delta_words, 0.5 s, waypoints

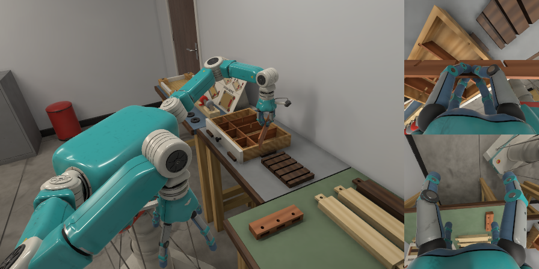R -87 461 373, 0 100 0, 47 0 88, 126, tips 0 -73 123, 72 0 123, 0 72 123, -72 0 123. L 232 564 1016, 0 100 0, 37 -1 -93, 4, tips 0 8 121, 9 0 123, 0 -9 123, -9 0 122. Base. Camera 710, -5 50 86, 100 10 0

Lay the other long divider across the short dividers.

R right 0 tipaway 0 L left 20 down 6 away 107 ccw 37 close 4t500473477i460500457m500540457r539499460 B500500500
